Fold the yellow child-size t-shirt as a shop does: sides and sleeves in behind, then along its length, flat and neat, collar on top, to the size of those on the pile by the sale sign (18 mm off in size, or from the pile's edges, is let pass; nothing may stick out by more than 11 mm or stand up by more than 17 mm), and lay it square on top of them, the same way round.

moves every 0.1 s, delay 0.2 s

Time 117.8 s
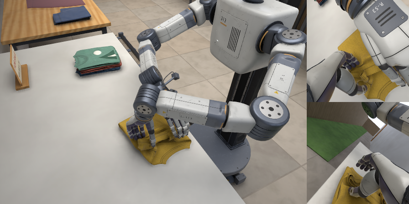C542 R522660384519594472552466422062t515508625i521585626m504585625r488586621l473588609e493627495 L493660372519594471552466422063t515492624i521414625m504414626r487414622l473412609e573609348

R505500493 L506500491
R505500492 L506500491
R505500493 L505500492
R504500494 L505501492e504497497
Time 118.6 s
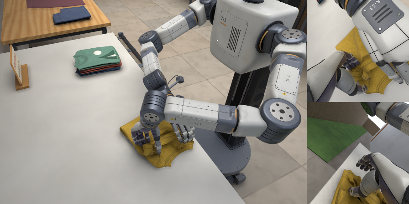C542 R526660378519594472553466422062t515508625i521585626m504585625r488586621l473588609e495626490 L497660365519594471552466422063t515492624i521414625m504414626r487414622l473412609e577608345

hold
hold
R500498499 L501498498
R501496499 L502497496
R502494498 L503495495
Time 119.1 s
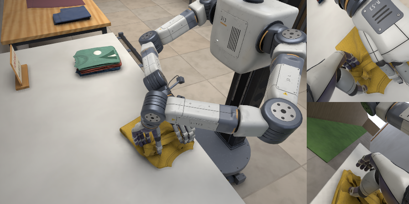C542 R526660378519594472552466422062t515508625i521585626m504585625r488586621l473588609e495626490 L497660365519594471552466422063t515492624i521414625m504414626r487414622l473412609e578608345

R502495497 L504495495
R503495496 L504495494
R504496495 L505495494
R505496494 L505495494
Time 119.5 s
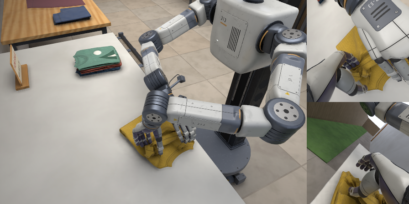C542 R526659377519594472552466422062t515508625i521585626m504585625r488586621l473588609e495626489 L498658363519594471552466422063t515492624i521414625m504414626r487414622l473412609e579607344

R504497494 L505496494
R504498494 L505497493
R504499495 L505498493
R504499495 L505499494
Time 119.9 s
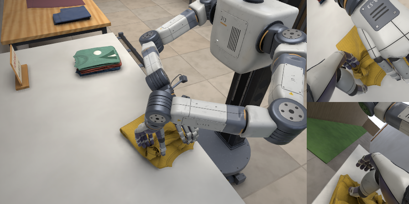C542 R528657375519594472552466422062t515508625i521585626m504585625r488586621l473588609e496625486 L501656360519594471552466422063t515492624i521414625m504414626r487414622l473412609e582606343

R504500496 L504499495
R502500497 L502499497
hold
hold
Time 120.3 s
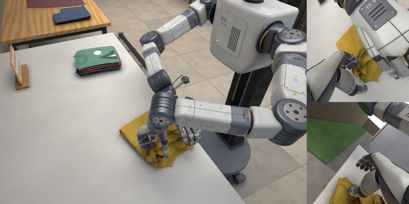C542 R530657373519594472553466422062t515508625i521585626m504585625r488586621l473588609e497624485 L502655358519594471552466422063t515492624i521414625m504414626r487414622l473412609e583606342

hold
hold
R501500498e500498499 L502500498
R501500496e500496498 L505500496
R501501494 L507501494
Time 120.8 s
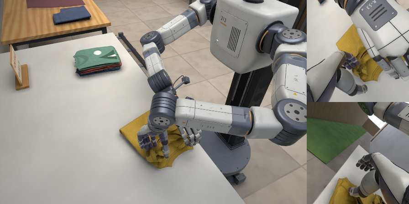C542 R530657373519594472552466422062t515508625i521585626m504585625r488586621l473588609e497624484 L503655357519594471552466422063t515492624i521414625m504414626r487414622l473412609e584606342

R501501494500500500500 L507501493
R500501494 L507501494
R499501494e501495494 L507501495
R500502493e501493494 L508502495
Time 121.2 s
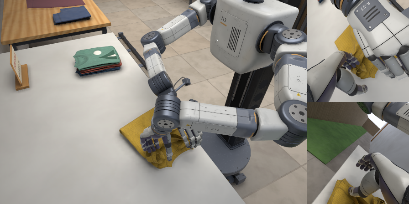C542 R530657370519594472552466422062t515508625i521585626m504585625r488586621l473588609e498623482 L505656355519594471552466422063t515492624i521414625m504414626r487414622l473412609e586606341

R500502493e501493494 L508503494
R500502494e501494495 L507503495
R498502496e500494496 L506503497
R499501498 L504502498
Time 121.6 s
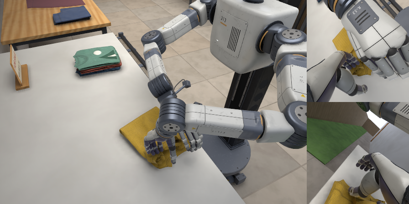C542 R530658368519594472552466422062t515508625i521585626m504585625r488586621l473588609e499621480 L508657353519594471552466422063t515492624i521414625m504414626r487414622l473412609e589606340

R500500499
L500500500
hold
hold
R500501501 L499501501
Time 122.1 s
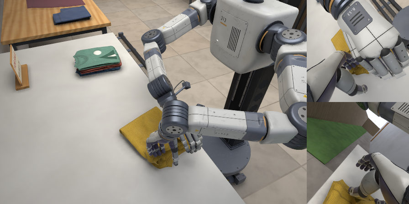C542 R530658367519594472552466422062t515508625i521585626m504585625r488586621l473588609e499620479 L510657352519594471552466422063t515492624i521414625m504414626r487414622l473412609e591606340

R500503502 L498503501
R499505503 L498505501
R499505503 L498506501
R499506502 L498507501
R500506501 L499507501
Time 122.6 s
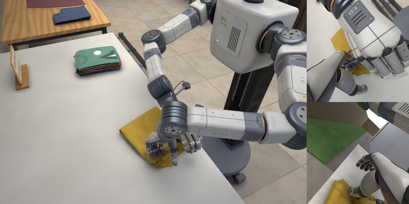C542 R530659368519594472552466422062t515508625i521585626m504585625r488586621l473588609e498621480 L509659352519594471552466422063t515492624i521414625m504414626r487414622l473412609e590607340

R500506501 L500506501
L500504500
R499495500 L500497500
R499486500 L500490500
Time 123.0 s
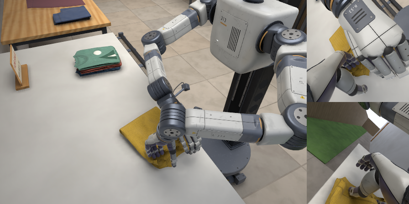C542 R530661368519594472552466422062t515508625i521585626m504585625r488586621l473588609e499622480 L509661353519594471552466422063t515492624i521414625m504414626r487414622l473412609e590608340

R500483500 L500485500
R501484501501500501500 L500484500501500500500
R500486504502500501500 L499486500502500501500
R499488507503500502500 L498487500503500503500
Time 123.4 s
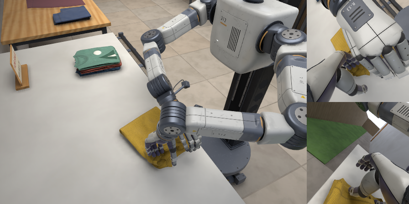C542 R529656368519594472552466422062t515508625i521585626m504585625r488586621l473588609e497619480 L509657353519594472552466422063t515492624i521415625m504414626r487414622l473412609e590606340

R499489511503500502500 L497488500504500503500
R499489514503500502500e490483510 L496489501505500503500
R498491518503500502500 L495491501505500502500
R498494519503500502500 L494493501504500502500
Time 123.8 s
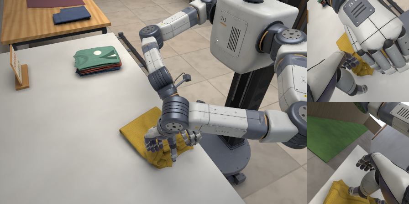C542 R529651372516596476553471420062t515508625i521585626m504585625r488586621l473588609e494613483 L508652353516596476553472420063t515492624i521415625m504414626r487414622l473412609e590606340

R498497519 L494495501503500502500
R498498517502500501500 L495497501502500502500
R499499510 L497499501e500498500
L499500500501500501500e501496499
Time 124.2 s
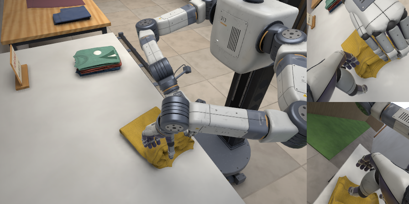C542 R528649379514597478554474420062t515508625i521585626m504585625r488586621l473588609e491610487 L505649354513597481554477419063t515492624i521415625m504414626r487414622l473412609e590606340

Le502497499
hold
R499500501t500495500i500505500m500506500r500505500l500505499 Lt500506500i500494500m500494500r500494500l500495499
R495498509500502500500 L500500501500499500500t500518500i500483500m500482500r500483500l499486494
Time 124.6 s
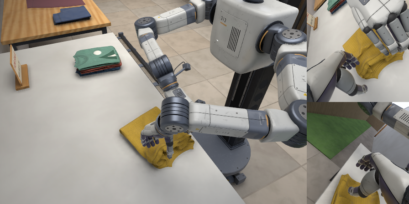C542 R528649381513597480554476419062t515508625i521585626m504585625r488586621l473588609e490609489 L505649354511598483555479419063t515492624i521415625m504414626r487414622l473412609e590605340

R489495517501505500500l500503499 L501499502501498500500t500520499i500483500m500480500r500481500l500486494
R485493522501506500500m500501500l500501500 L501498503502498501500l500489495
R485493523500507500500 L501498503502498501500i500496498m500495499r500494499
R484493524500508500500e490487529 L500499504502497501500
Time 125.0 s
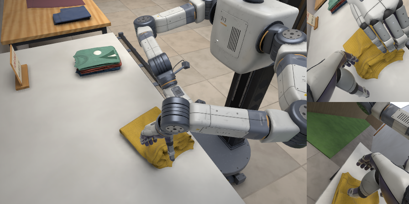C542 R525648386512597480550476417072t515504625i521590626m504591625r488591621l473592608e487607496 L505648354512598484556480420096t515510624i521397625m504396626r487397622l472398604e591605340

R483494526501508500500 L500499505501497502500
R482493528501508500500 L501499505501496502500
R482494529501509500500 L501499506502495502500
R482494530501509501500 L500500509503493502500
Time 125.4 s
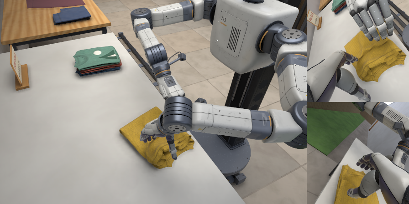C542 R519645395510597479542476412072t515503625i521590626m504591625r488591621l472593608e484603505 L505648356510599486559483421096t515512623i521399626m504394625r487393621l473397603e592605339

R482495531501509501500 L499501511503491502500
R482495532501510500500e499490535 L499502514502490502500
R482496533501510500500e501490535 L499501516502490503500
R483497534501511500500e503492536 L499502518503490503500
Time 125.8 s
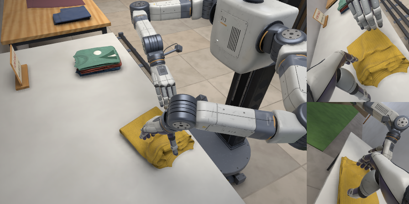C542 R510642409506598479528478407072t515503625i521590626m504591625r488591621l472593608e482599524 L505648360508599491568488428096t515512623i521399626m504394625r487393621l473397603e596606338

R484500535501511499500e504496539 L498502519503489503500
R484501535500512498500 L498503520503489503500
R483500535500513497500 L498502520502489503500
R483498535499513498500 L498502520502490503500
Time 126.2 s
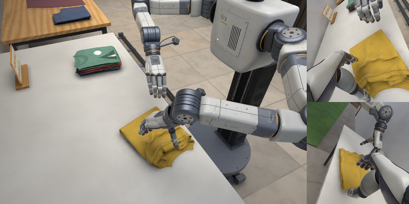C542 R503642424503598479512478403072t515503625i521590626m504591625r488591621l472593608e484598541 L504649368505600496579493439096t515512623i521399626m504394625r487393621l473397603e599608338

R484500536499512498500 L500504521502490503500
R485500534499512497500 L500505521502490503500
R485501533499513497500e517498535 L500507522501491502500e500501501
R485501532500513498500 L500510522501491501500e498501501
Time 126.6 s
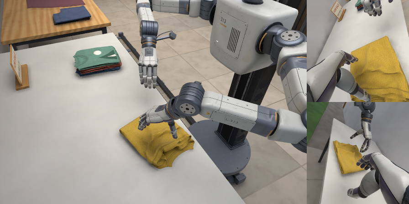C542 R497641437502597477496477403072t515503625i521590626m504591625r488591621l472593608e488598554 L503650376502600499587498450096t515512623i521399626m504394625r487393621l473397603e600609338

R486501531499512498500 L501511521501491501500
R487501529499513497500 L501512516500492501500
R489501527498513497500 L501511510500492501500
R491502526498514497500 L500512505
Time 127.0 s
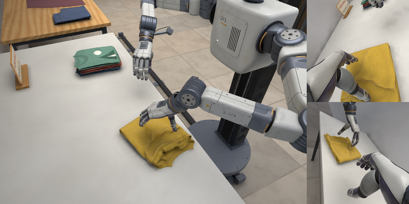C542 R490642452501597474475475406072t515503625i521590626m504591625r488591621l472593608e498598571 L503654386499600500593501464096t515512623i521399626m504394625r487393621l473397603e599610338

R493504525498514497500 L500511502500498501500
R495505523498514497500 L500512500
R496506522498513497500 L500512499
R497507521498512497500 L500512499
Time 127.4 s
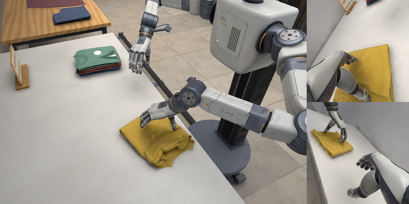C542 R486643463500596471455474415072t515503625i521590626m504591625r488591621l472593608e506599581 L503659388498600500595502470096t515512623i521399626m504394625r487393621l473397603e599613339

R498507519498511497500 L500512500
R499506517499511498500 L500513500
R500505514499509498500 L500511500
R500503509499506499500 L500507500
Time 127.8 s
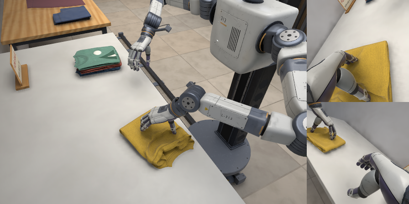C542 R485645471499595468440474425072t515503625i521590626m504591625r488591621l472593608e513599588 L503664388498600500595502470096t515512623i521399626m504394625r487393621l473397603e599615339

hold
L500501500i500495498
Li500494498
L500501501i501493497
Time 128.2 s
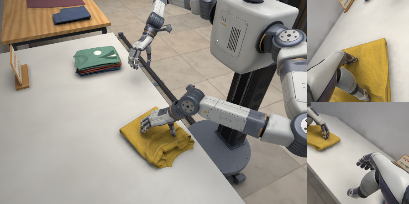C542 R485646474498594467434474430072t515503625i521590626m504591625r488591621l472593608e515598589 L503666388498600500595502470096t515512623i521399626m504394625r487393621l473397603e599615339

L496501505t501500500i501493497
L492501510500499500500
R499501500 L488500513500498500500
L488500514500498500500
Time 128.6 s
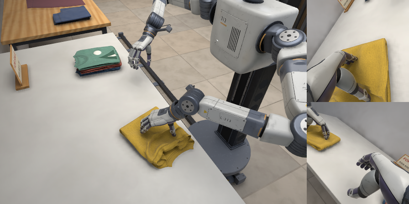C542 R485646474498594467434474430072t515503625i521590626m504591625r488591621l472593608e515598589 L502667389498600500595502470096t515513623i521395624m504394625r487393621l473397603e597616340

L488501514500498500500t500498501i500495498m500500501
L488501514500498500500
L488501514500498500500
L488501514500498500500i500498499
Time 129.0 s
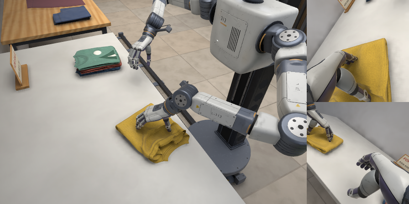C542 R485647474498594467434474430072t515503625i521590626m504591625r488591621l472593608e515599589 L498667395498600500596502473096t515513623i521394624m504394625r487393621l473397603e590618343

L487501514500496500500i500501500
L488501514500495500500e483502508
L488501513500495500500
L489501513500494500500m501499499
